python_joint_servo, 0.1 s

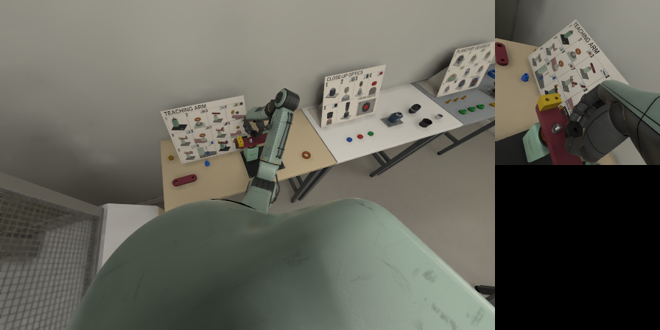R joints 52 33 93 37 -109 -55, 526 -375 196, 0 0 -100, 94 35 0, 27, tips 20 32 148, 31 78 150, 8 79 150, -13 52 67. Torso joints 726. Base. Head -34 60. Camera 85 -38 830, 41 -28 -87, -56 -83 0
arm.servo_j([0.910, 0.569, 1.622, 0.645, -1.894, -0.963])
arm.gripper.move(0.027)
arm.move_thumb(0.020, 0.032, 0.148)
arm.move_index(0.031, 0.078, 0.150)
arm.move_middle(0.008, 0.079, 0.150)
arm.move_ring(-0.013, 0.052, 0.067)
torso.move(0.726)
base.move(0.000, 0.000, 0.000)
head.move(-0.595, 1.049)

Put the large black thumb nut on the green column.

arm.servo_j([0.910, 0.566, 1.626, 0.647, -1.894, -0.959])
arm.gripper.move(0.013)
arm.move_thumb(0.021, 0.046, 0.145)
arm.move_index(0.030, 0.071, 0.148)
arm.move_middle(0.008, 0.073, 0.148)
head.move(-0.592, 1.049)
